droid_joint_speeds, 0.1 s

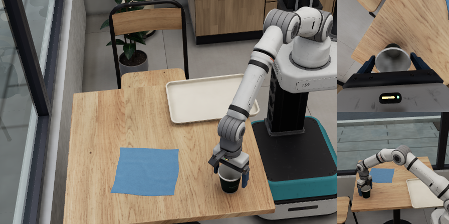R joints 38 56 70 0 55 5, 593 -414 59, 0 1 -100, -68 -73 -1, 100. Torso joints 441. Camera 1753 -642 1421, -74 2 -67, 8 99 -6

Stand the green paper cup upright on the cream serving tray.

[0.00, 0.01, -0.01, 0.00, 0.01, 0.00, 0.24, 0.000]
